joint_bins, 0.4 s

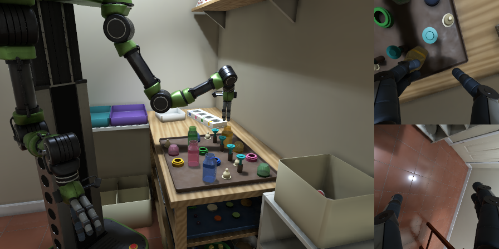R joints 14 -12 117 0 -103 0, 470 -319 856, 66 -17 -73, 71 -18 68, 126, tips 0 -75 146, 12 74 147, -12 74 147. L joints 34 22 95 -39 -101 -120, 477 566 956, 0 0 -100, -30 95 0, 59, tips 0 38 146, 12 -38 146, -12 -38 146. Torso joints 644. Base. Camera 994 -642 1350, -51 80 -32, 84 54 0

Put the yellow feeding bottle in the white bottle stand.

128 128 128 128 128 128 255 128 128 128 128 128 128 128 128 128 116 127 125 126 122 141 120 128 128 128 128 128 128 128 128 128 128 128 128 128
